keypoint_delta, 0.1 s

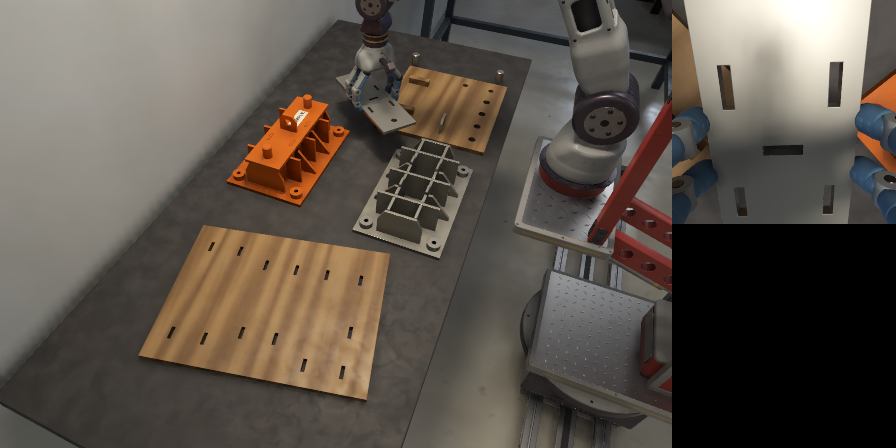R 93 733 1067, 3 100 -3, -91 1 -42, 84, tips 19 -51 147, 18 49 147, -18 49 147, -18 -50 147. Base. Camera 840, 0 75 66, 100 0 0

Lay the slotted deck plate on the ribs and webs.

R518491447491499481508499521t500526497i500462493m500463494r500538494 B500500500
